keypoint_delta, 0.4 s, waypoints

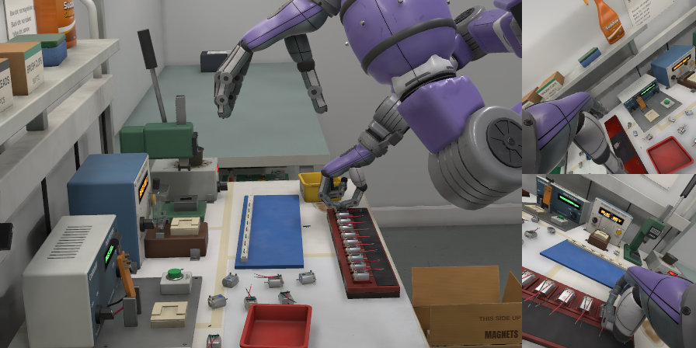R 147 533 1531, -4 99 -13, -99 -3 11, 0, tips 18 39 106, 20 52 108, 7 44 67, -10 41 60. L 10 200 985, 0 100 0, 100 0 -5, 96, tips 15 12 123, 21 -106 124, 4 -106 125, -13 -107 122. Base. Camera 570, -1 28 96, 100 3 0

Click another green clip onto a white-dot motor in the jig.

R500502500t500503499i500497498m500500500r500500501 L500500500 B500500500
